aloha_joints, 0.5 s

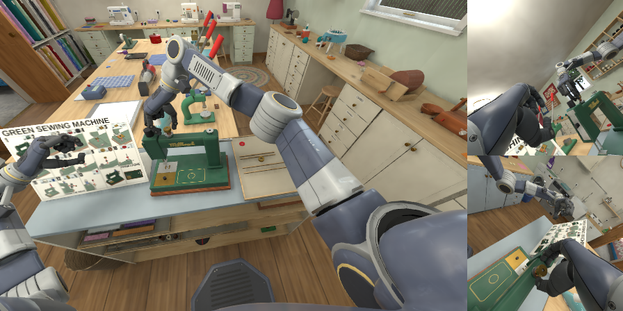R joints -12 95 -70 25 108 -86 -63, 566 132 272, 0 0 -100, -20 98 0, 34, tips 14 22 124, 24 71 125, 6 71 126, -10 40 66, -21 39 60. L joints 63 48 -30 59 126 -93 -76, 515 365 273, 46 -79 -41, -23 34 -91, 12, tips 17 -28 106, 17 -66 108, 6 -43 74, -10 -40 66, -21 -39 59. Torso joints 646. Base. Head -11 50. Camera 110 -13 623, 63 -13 -77, -20 -98 0
[1.100, 0.844, -0.526, 1.029, 2.206, -1.620, -1.323, 0.12, 0.017, -0.028, 0.106, 0.017, -0.066, 0.108, 0.006, -0.043, 0.074, -0.010, -0.040, 0.066, -0.021, -0.039, 0.059, -0.213, 1.663, -1.226, 0.432, 1.877, -1.506, -1.098, 0.36, 0.014, 0.022, 0.124, 0.024, 0.071, 0.125, 0.006, 0.071, 0.126, -0.010, 0.040, 0.066, -0.021, 0.039, 0.060, 0.646, 0.000, 0.000, 0.000, -0.200, 0.869]

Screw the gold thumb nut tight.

[1.099, 0.844, -0.526, 1.028, 2.207, -1.620, -1.323, 0.12, 0.017, -0.028, 0.106, 0.017, -0.066, 0.108, 0.006, -0.044, 0.073, -0.010, -0.040, 0.066, -0.021, -0.039, 0.059, -0.215, 1.664, -1.226, 0.427, 1.877, -1.510, -1.102, 0.24, 0.015, 0.027, 0.124, 0.024, 0.066, 0.125, 0.006, 0.064, 0.126, -0.010, 0.040, 0.066, -0.021, 0.039, 0.060, 0.646, 0.000, 0.000, -0.001, -0.199, 0.869]
